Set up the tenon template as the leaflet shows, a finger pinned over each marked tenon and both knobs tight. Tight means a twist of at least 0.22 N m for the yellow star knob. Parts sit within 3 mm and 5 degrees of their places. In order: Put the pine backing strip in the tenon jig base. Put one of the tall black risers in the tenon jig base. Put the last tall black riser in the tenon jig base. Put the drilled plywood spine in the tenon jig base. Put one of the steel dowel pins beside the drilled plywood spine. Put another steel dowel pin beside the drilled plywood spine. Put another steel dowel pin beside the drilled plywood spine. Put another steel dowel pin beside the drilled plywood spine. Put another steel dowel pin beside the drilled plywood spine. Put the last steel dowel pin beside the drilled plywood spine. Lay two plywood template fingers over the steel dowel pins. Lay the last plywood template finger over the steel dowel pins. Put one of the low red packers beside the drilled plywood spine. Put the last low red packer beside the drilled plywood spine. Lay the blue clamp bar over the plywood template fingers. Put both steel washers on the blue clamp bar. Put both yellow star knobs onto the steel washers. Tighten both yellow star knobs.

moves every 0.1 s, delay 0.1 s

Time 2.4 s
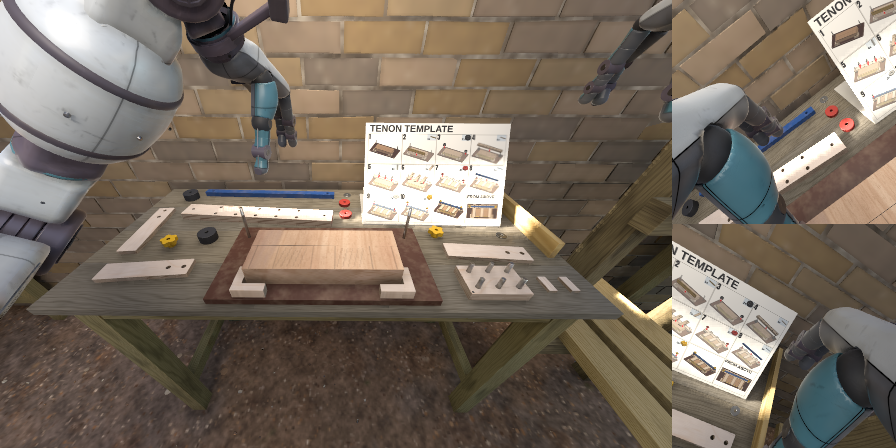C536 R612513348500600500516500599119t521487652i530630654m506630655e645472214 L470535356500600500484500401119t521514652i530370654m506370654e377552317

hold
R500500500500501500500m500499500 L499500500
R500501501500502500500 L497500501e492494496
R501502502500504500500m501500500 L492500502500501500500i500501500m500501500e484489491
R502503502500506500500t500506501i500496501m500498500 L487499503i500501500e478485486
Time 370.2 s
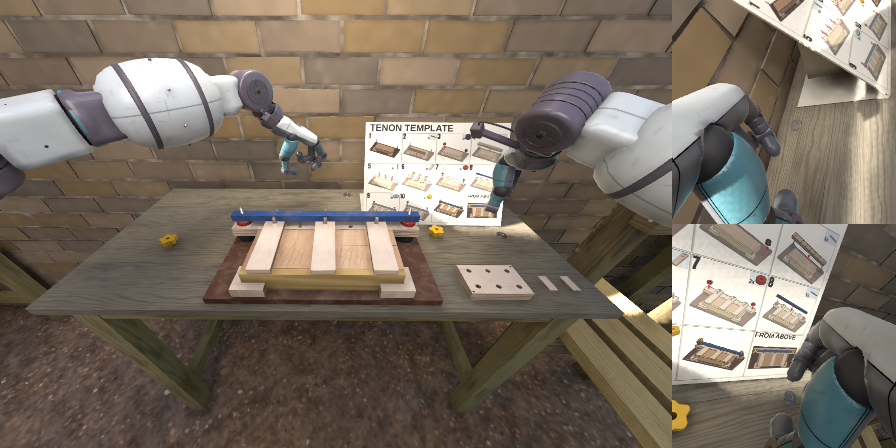C536 R597573368500600500565500576024t524528633i525589635m509555593e651544259 L476572415496600506415500448024t524473633i525409635m509446593e378525318

R523512506500511500500t501500500i500500501 L523515519502515500500t500501500i500501500m499500500
R523512506500511500500t500498500i500501500m500500501 L525515520502515500500t500498499i500504499m500500499
R523513506500512500500 L526517521501514501500t500503501i500498501m500500501
R522514506500511499500 L526518521501511501500e537510517
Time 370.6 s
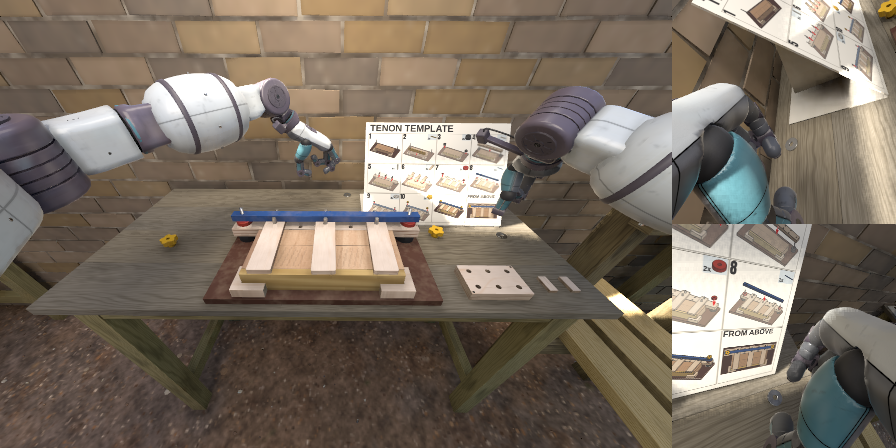C536 R607578370499600500577501564023t524528633i525589635m509554593e651546259 L486579423497600508405500467020t524470632i525413634m508446592e392531326

R522515507500510499500 L526518520501508500500
R520517507500509499500 L527518518501505500500
R518520507500507500500 L528518516
R515521506501504500500e501505499 L528517514
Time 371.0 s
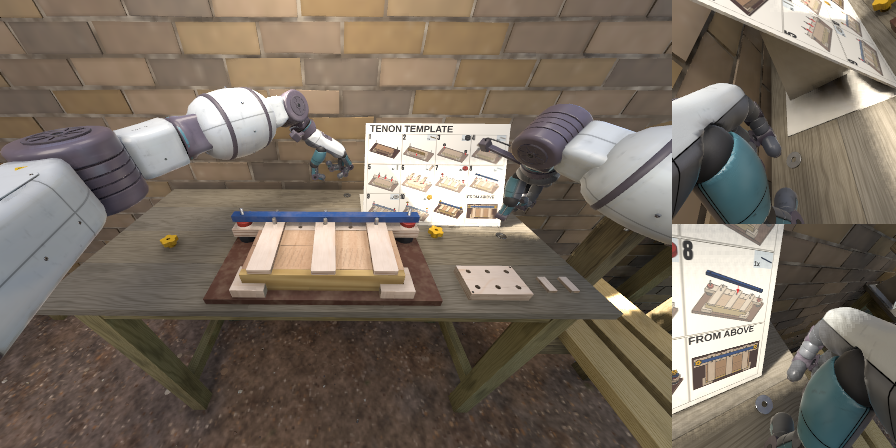C536 R616586373500600499584501554024t524528633i525589635m509554593e650549260 L497586430498600509403500476023t524472633i525411635m508446593e407536332

R512521505e502504497 L526517512e528506508
R508519503 L522517509
R505517503 L517515507
R503516502 L512516505
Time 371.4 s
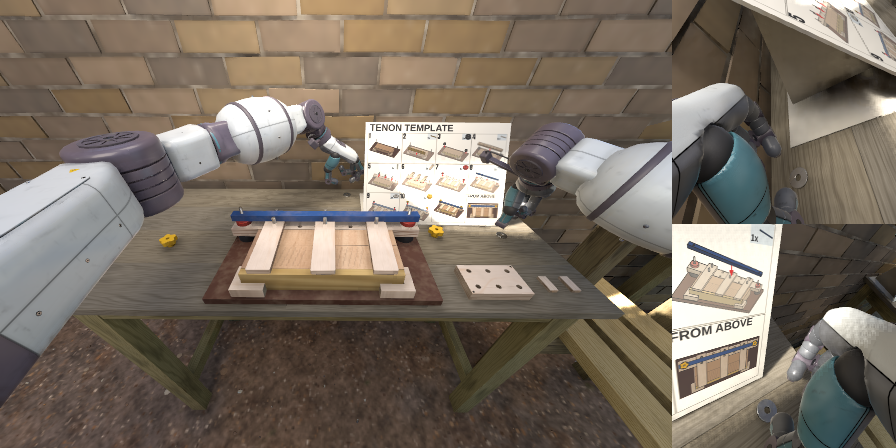C536 R619594375500600500585500553024t524528633i525589635m509554593e651550258 L506593434497600509403500475023t524472633i525411635m508446593e418538335

R501513502 L508514504
R500508501 L504510502
R500504500 L501506500
L500503500
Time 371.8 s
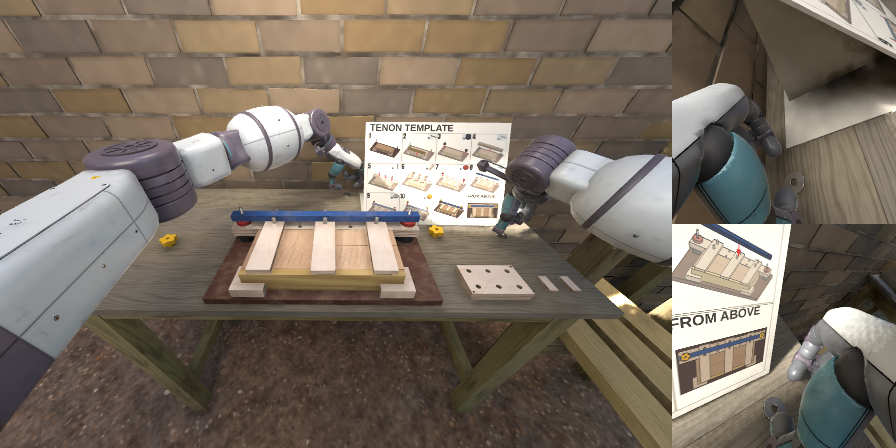C536 R620598375500600500585500553024t524528633i525589635m509554593e651552258 L509597435497600509403500475023t524472633i525411635m508446593e420541335

L500501500
hold
R500501500
hold
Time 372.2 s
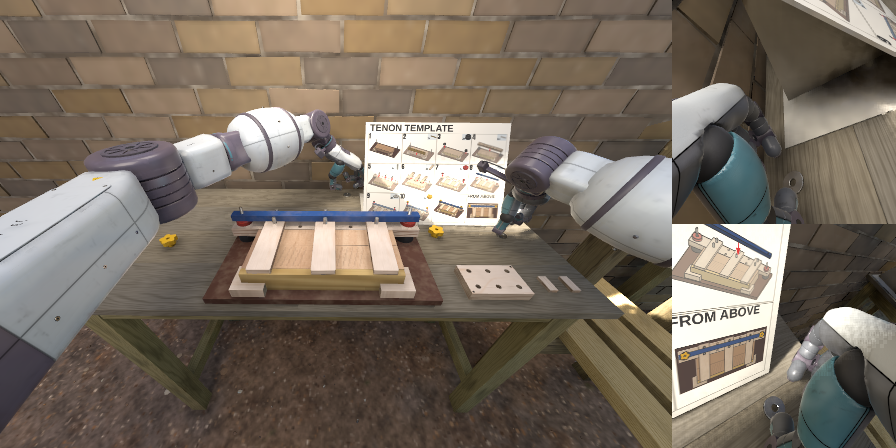C536 R620598375500600500585500553024t524528633i525589635m509554593e651552258 L509598435498600510403500475023t524472633i525411635m508446593e420541335

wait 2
L500501500
R501501500 L500502501
R501503500 L501504502
R502505500 L501505503
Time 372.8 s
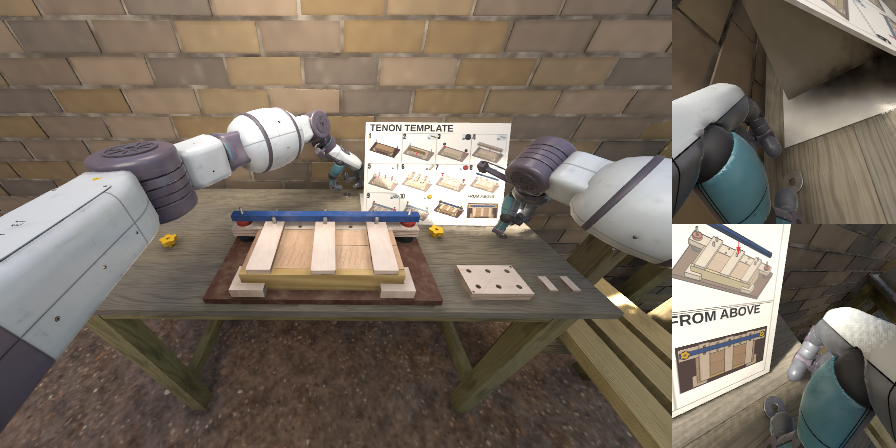C536 R620598375500600500585500553024t524528633i525589635m509554593e651552258 L509598436498599510403500475023t524472633i525411635m508446593e421542335

R502506500 L501506503
R501506499 L500506502
R500506499 L500505501
R501506500 L500505501
